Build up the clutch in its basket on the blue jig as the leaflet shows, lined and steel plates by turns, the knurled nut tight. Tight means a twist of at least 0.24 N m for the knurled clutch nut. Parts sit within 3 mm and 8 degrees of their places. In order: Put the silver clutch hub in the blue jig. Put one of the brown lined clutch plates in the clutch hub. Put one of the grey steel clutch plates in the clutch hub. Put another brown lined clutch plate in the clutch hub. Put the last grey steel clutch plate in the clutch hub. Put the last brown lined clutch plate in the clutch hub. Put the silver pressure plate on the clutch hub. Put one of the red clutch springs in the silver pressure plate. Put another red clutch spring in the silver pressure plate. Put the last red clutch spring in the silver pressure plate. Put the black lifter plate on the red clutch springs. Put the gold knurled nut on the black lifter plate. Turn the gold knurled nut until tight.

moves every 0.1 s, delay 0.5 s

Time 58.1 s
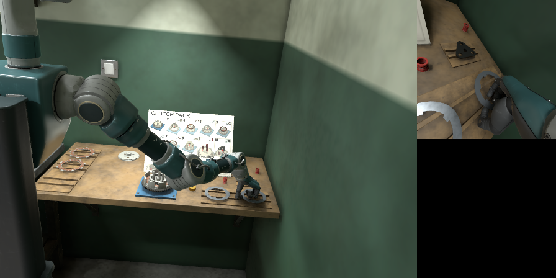C522 R558684547494600497589507546013t517527606i517567608m506543574r490540566l479539560e494615469

Rt500503500i500495500
Rt500502499i500497498l500501499
Rt501508497i502492495m500500497r500500498l500500498
Rt502513493i503487491r500500497l501500497
Rt502514493m500500497r500500497l501500497
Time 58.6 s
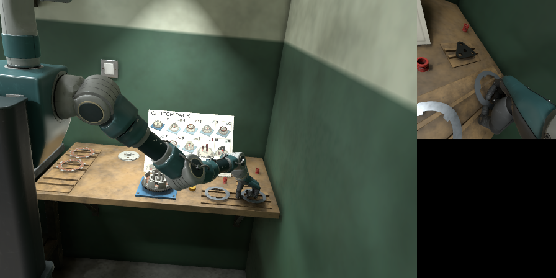C522 R558684547494600497589507546005t517531606i518559608m506543574r490540566l479539560e494615469

Rt502516492i503485492m500500497r500500497
Rm500500497r500500497l500500497
Rm500500497r500500497
hold
R499500498i503485491m500500497r500501497l500501498
R499495498
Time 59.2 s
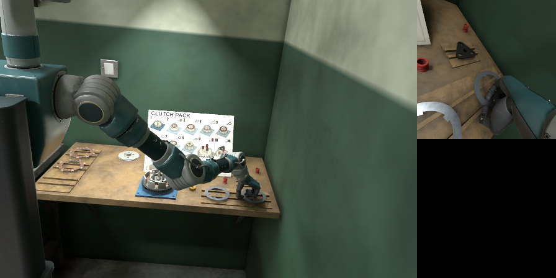C522 R558684547494600497589507546004t517532607i518558607m506543570r490540562l479539556e494615469

R499489498m500500497l500501498
R499481498t502516490m500501498r499501498
R499476498
R499473498t503516490m500501499l500501499
R499474499e509493496
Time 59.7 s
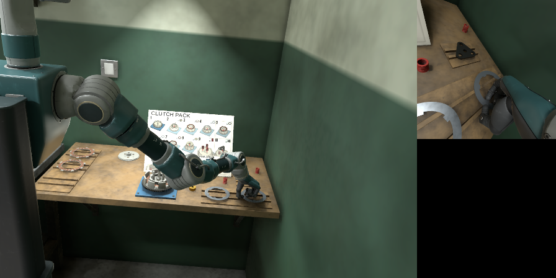C522 R558683547494600497589507546004t517532607i519558608m506544566r490541558l479540553e494615469

R499479500r500502499l500501499e508492497
R499486499e505495500
hold
hold
hold
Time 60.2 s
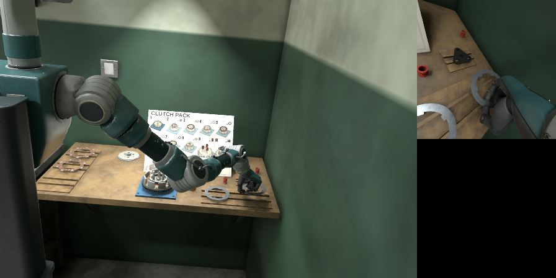C522 R558673547494600497589507546003t516533607i520557608m506545563r490542556l478541551e497614465

R496489499501499499500
R490480498502498498500
R477477498504497495500
R464481497506495492500t505516489i502486492
R453484498508493490500
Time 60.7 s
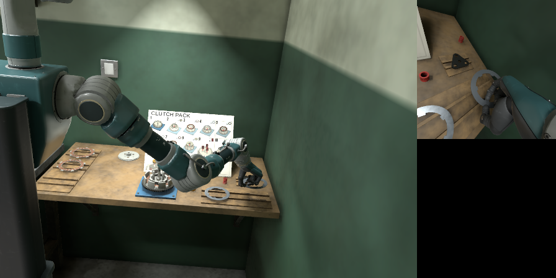C522 R558669547494600497589507546004t516533607i520557608m506545563r490543556l478542550e498613464

R450485498508492489500
R450486498508492488500
R450486498509493489500t502512493i503488493l500500501
R449487498508492490500t500510494i503488491r500499501
R449488499507492490500t499512495i502486491m500500501l501500501
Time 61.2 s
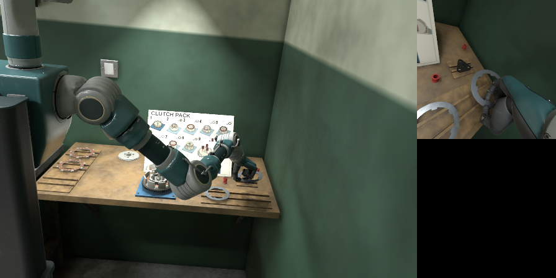C522 R547660547503600503586496551004t517533607i518558608m506545563r490543556l478542550e497617451

R450490499506492492500e485509486
R449492499505492494500i499485490e487508488
R449494499504492495500t503508497i500487491e487508491
R449497499503492496500t503505498i500490493e486509494
R450499499501492498500t503502500i502493495m500500501r500500502l500499501e487508496
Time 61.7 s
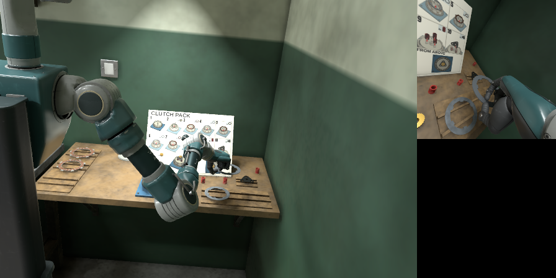C522 R522653547521596519574471560000t518536604i523557609m506545563r490543556l478542551e487625439

R450500499500492500500t502500500i501495496m500499503r500499503l500499503e488507499
R450501499499491501500
R450502499498491502500t501502500i500495497m500499504r500499503l501499503
R450503500497492502500i501496498
R451504500497492502500
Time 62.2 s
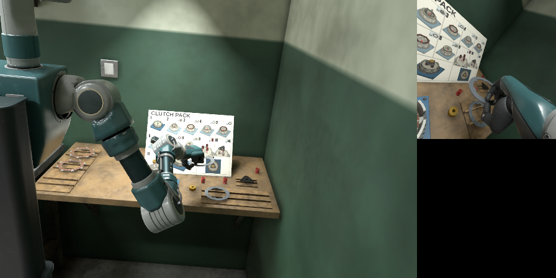C522 R496650548528592529562460567000t516537604i518556609m506545564r490542557l478542552e480630435

R456508500498493502500r500500501e488506504
R464514499499494502500e490504501
R478519499499496501500e493503498
R490518499e496501496
R498512499
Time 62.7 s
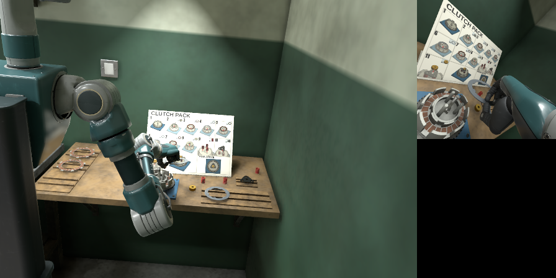C522 R470651548521593530552464577000t518537605i519554608m506543569r490541561l479540556e472634438

hold
hold
hold
R499501498503503501500
R499503498505506503500
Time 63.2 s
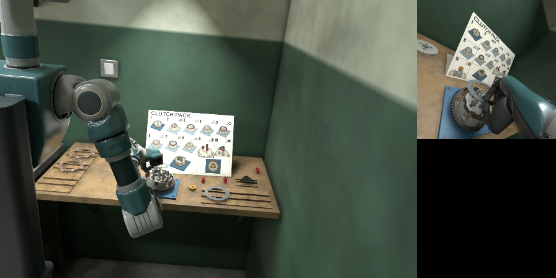C522 R458659548517594529547466582000t518537605i519554608m506543569r490541562l479540556e468635437

R498505497506507504500
R498505498506507503500
R499506498506507503500
R499505498506507503500
R499505498506507503500
